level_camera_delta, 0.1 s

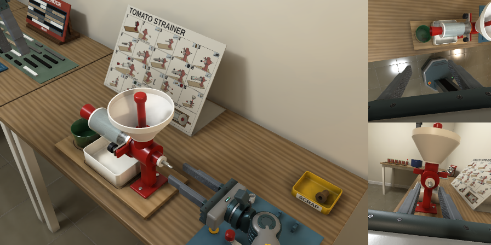R 3 732 648, -75 0 66, 66 0 75, 46. L -444 494 877, 27 95 -12, 74 -29 -60, 96. Base. Camera 888, 1 65 76, 100 -2 0

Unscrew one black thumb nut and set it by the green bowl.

R508499493500500500500 L519537429486497473491 B500500500
